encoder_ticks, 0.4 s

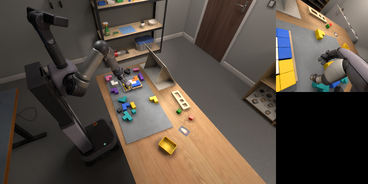R joints 133 -8 21 115 -77 -48 154, 439 -110 914, 0 0 -100, 41 -91 0, 37, tips 12 15 105, 20 64 106, 5 64 105, -8 34 55. Torso joints 813. Base. Camera 84 -854 1820, 34 56 -76, 85 -53 -1
3562,1956,2283,3355,1177,1496,3802,37,12,15,105,20,64,106,5,64,105,-8,34,55,813,0,0,2048

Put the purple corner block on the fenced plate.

3559,1982,2249,3420,1251,1490,3933,37,12,14,105,20,65,106,5,63,105,-8,34,55,813,0,0,2048
